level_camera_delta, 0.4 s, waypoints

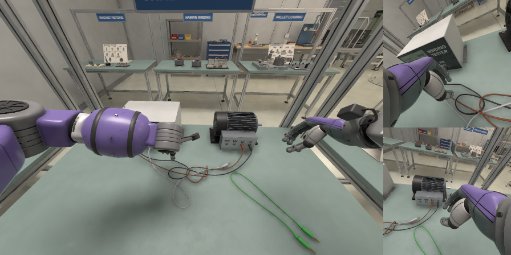R 296 280 268, -34 93 15, 39 0 92, 23, tips 15 28 124, 24 66 125, 6 66 125, -10 40 66. L -86 421 344, 5 100 2, 45 0 -89, 23, tips 15 -27 124, 24 -65 125, 6 -66 125, -10 -40 66. Base. Camera 523, 0 63 78, 100 0 0

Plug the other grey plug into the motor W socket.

R500500500500500500499t500500500r500500500 L500500500500500500501t500500500m500499501r500500500 B500432499
